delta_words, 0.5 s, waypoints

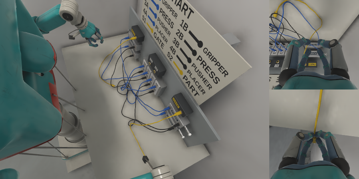R 163 705 -72, 15 98 -10, 97 -16 -15, 10, tips 0 -8 122, 10 0 122, 0 15 123, -14 0 123. L -158 564 598, 39 90 17, -87 31 39, 30, tips 0 22 123, 22 0 123, 0 -22 123, -22 0 123. Base. Camera 764, 8 88 47, 100 -9 0

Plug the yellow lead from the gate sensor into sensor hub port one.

R left 21 up 143 away 59 tipaway 12 ccw 17 tipright 15 close 10t500515490i478500485m500476485r523500485 L close 1t500501500i500500500m500500500r500500500 B500500500
